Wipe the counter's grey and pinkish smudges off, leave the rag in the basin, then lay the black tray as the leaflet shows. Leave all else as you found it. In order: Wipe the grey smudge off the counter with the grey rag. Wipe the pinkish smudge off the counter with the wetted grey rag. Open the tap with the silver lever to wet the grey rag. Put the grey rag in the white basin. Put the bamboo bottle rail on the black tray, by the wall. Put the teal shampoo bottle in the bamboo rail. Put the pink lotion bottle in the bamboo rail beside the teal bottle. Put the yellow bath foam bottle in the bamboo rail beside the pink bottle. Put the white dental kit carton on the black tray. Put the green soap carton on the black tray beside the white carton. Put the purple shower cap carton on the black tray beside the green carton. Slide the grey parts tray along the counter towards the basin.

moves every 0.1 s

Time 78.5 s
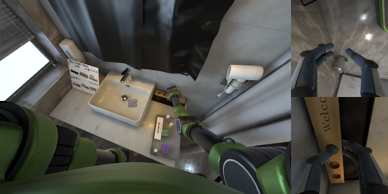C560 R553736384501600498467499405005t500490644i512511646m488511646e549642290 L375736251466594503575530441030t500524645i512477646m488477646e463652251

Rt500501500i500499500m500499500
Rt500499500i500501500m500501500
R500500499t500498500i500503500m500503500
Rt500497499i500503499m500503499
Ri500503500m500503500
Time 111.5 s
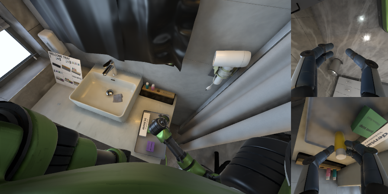C560 R518705318485593533409500458022t500481645i512520646m488519646e565652225 L375736252466594503575530441030t500524645i512477646m488477646e463652251

Rt500519492
Rt500519492i500483494m500484494
Rt500520491i500481493m500482493
hold
R500493499
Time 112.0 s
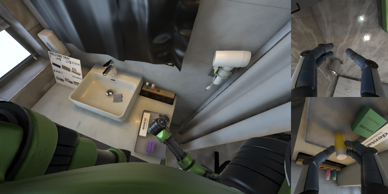C560 R518705318485593533409500458021t500482644i512520646m488519646e565652225 L375736252466594503575530441030t500524645i512477646m488477646e463652251

R500481499
R501475509500501500500
R502478527501503499500
R503486548501505499500
R504493565501505499500
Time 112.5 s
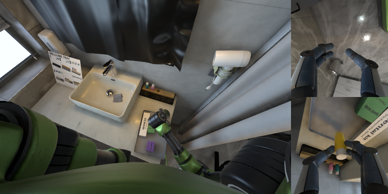C560 R519697329487593535408501462021t500482644i512520646m488519646e560653230 L375736252466594503575530441030t500524645i512477646m488477646e463652252

R506496574501504500500
R507497577501503500500
R507496577501503500500
R507494576501503500500
R508493575500504500500
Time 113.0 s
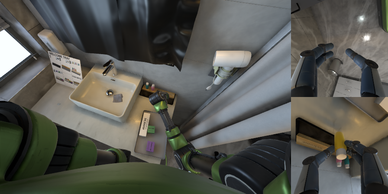C560 R522696362488593535406501466021t500482644i512520646m488519646e546654254 L375736251466594503575530441030t500524645i512477646m488477646e463652251

R508493575500504500500
R507494569499504500500
R506496560498504500500
R505502545497504501500
R505512528
